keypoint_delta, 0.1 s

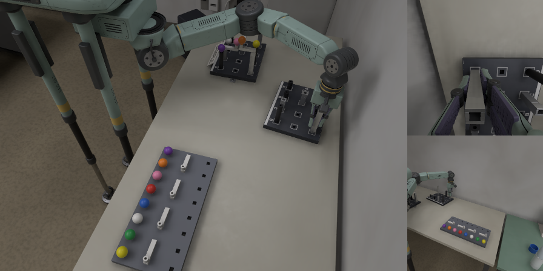R 376 793 701, 0 100 0, -92 0 40, 17. Base. Camera 876, -1 78 63, 100 1 0

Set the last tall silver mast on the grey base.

R500508500485500507515500493 B500500500
